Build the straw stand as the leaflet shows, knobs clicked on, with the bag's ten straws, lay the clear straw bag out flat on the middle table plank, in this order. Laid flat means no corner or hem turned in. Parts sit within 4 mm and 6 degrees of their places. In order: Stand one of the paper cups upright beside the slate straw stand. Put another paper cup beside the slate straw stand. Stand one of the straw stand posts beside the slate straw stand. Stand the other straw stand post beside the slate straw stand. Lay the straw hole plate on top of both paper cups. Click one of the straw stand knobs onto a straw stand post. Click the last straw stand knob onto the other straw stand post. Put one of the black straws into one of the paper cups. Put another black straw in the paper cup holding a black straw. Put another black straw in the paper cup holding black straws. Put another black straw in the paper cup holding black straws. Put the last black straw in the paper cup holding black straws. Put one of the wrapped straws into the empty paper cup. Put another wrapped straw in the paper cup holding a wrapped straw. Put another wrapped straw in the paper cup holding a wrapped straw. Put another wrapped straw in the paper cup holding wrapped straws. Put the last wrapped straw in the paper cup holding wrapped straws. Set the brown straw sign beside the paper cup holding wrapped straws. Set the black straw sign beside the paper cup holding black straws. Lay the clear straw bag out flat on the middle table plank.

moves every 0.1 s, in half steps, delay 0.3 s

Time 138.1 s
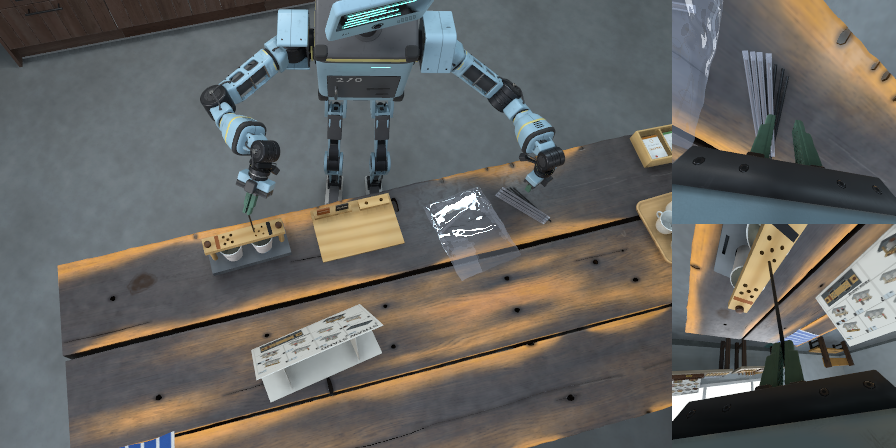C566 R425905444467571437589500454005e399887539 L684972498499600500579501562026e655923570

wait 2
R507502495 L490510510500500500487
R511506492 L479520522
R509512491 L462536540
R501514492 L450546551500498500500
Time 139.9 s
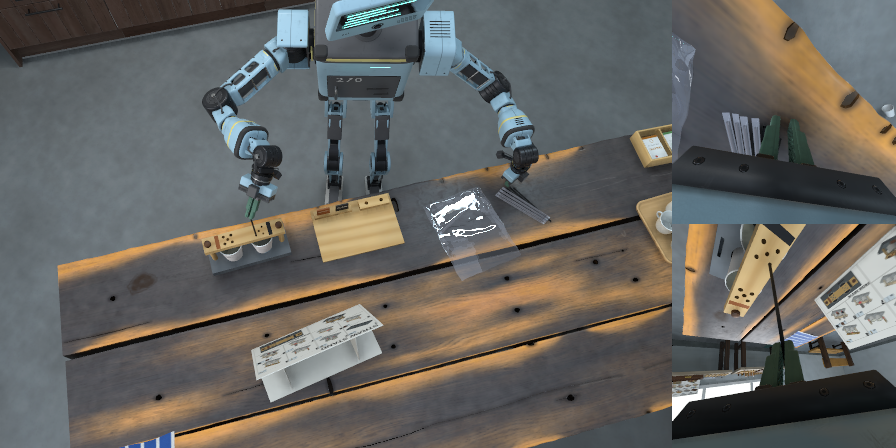C566 R427908442467571437589500454005e400889538 L670991513500600500577500563013e651933587

R500530500 L512498486
R499542498 L516500481
R499550498 L516500478
R499556498 L516500481
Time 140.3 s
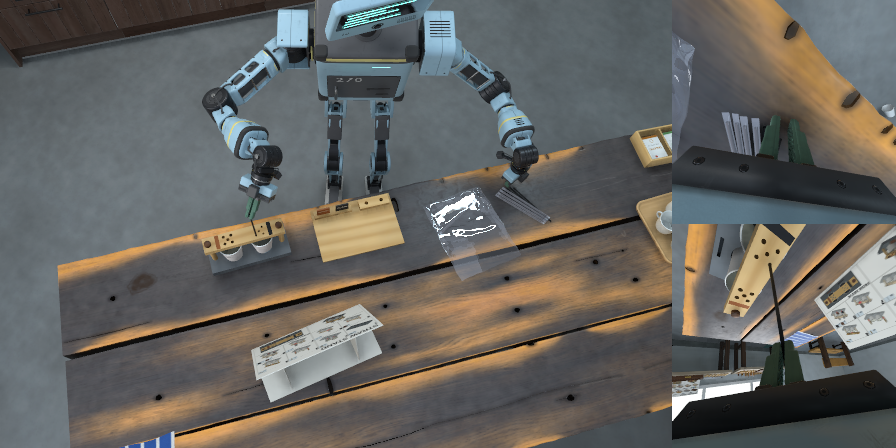C566 R427909442467571437589500454005e400889538 L671991512500600500577500563013e651933586

R500562500e499518508 L512500486500498500487
R500564500 L507500493
R500564500
R500566500
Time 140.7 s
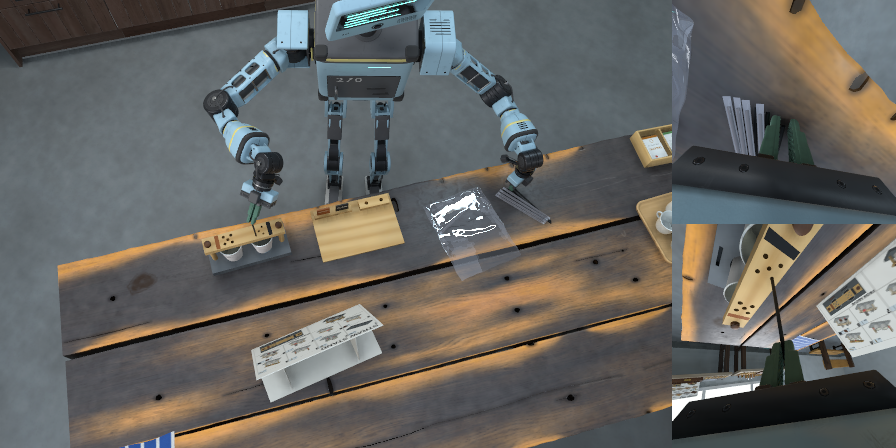C566 R426920442467571437589500454005e400894539 L674991508500600500577500563013e651932581

R500560500 L497500502
R500550500 L488500514
R501534502500500500514 L475500530
R501516502500500500505 L461500548
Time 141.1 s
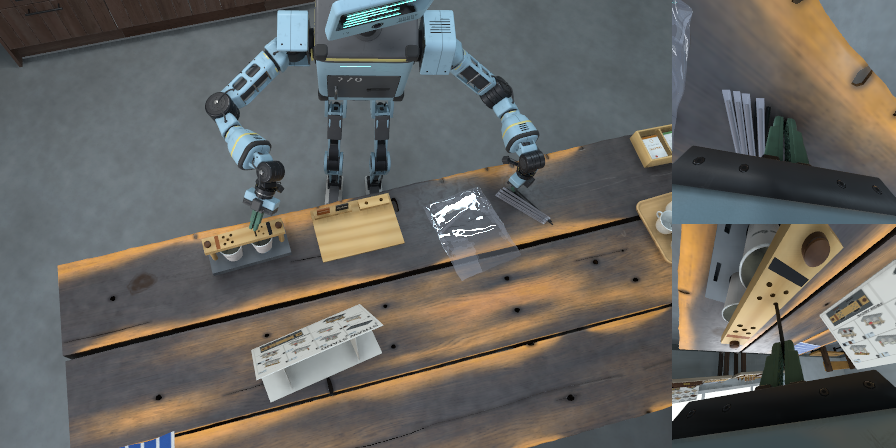C566 R426934442467571437589500454005e401899540 L675991507500600500577500564005e651932580

L450498561500502500500
L447494563
L451486559e487510564
L464472543
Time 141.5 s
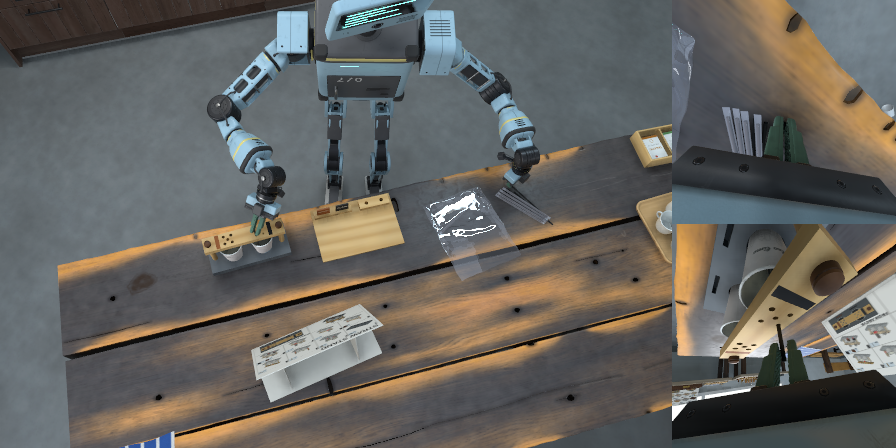C566 R427941442467571437589500454011e401902541 L672991511500600500577500564005e651933587

L479460525
L489466513
L493480507
L495490503
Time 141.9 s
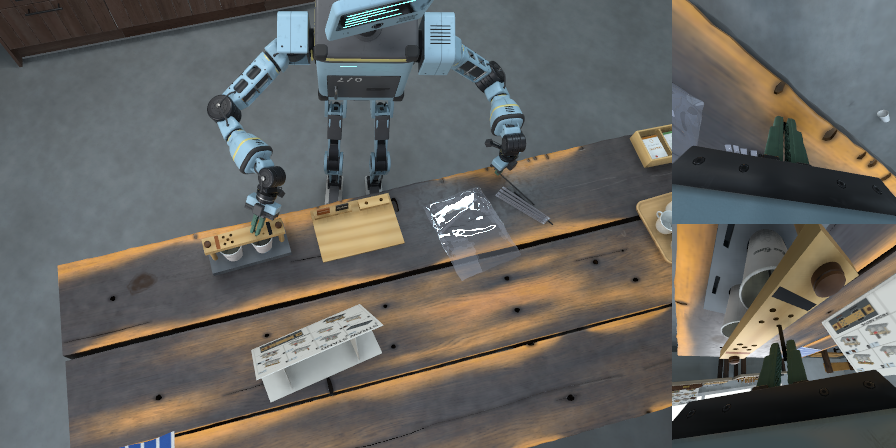C566 R427942442467571437589500454010e401902541 L660987525501600500577500564005e648935601

hold
hold
hold
R505486511500496500500 L490496493494504502500
